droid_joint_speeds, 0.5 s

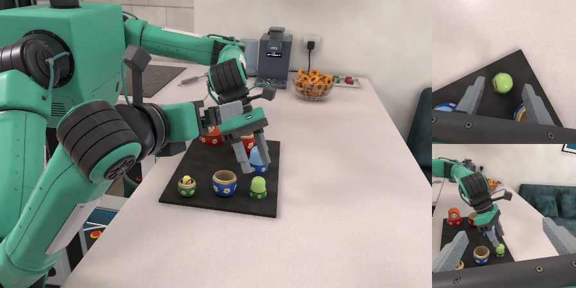R joints 17 43 33 112 -65 88 -52, 484 -406 1130, 44 89 -14, 87 -38 31, 110. L joints 82 -2 -84 87 -121 76 50, 579 -219 938, 38 -32 -87, -65 -76 0, 56. Torso joints 579. Camera 561 -927 1336, -10 89 -45, 99 12 2

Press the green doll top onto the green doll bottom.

[0.00, 0.00, 0.00, 0.00, 0.00, 0.00, 0.00, 0.00, -0.09, -0.03, -0.07, -0.09, -0.08, -0.10, -0.02, 0.50, 0.000]
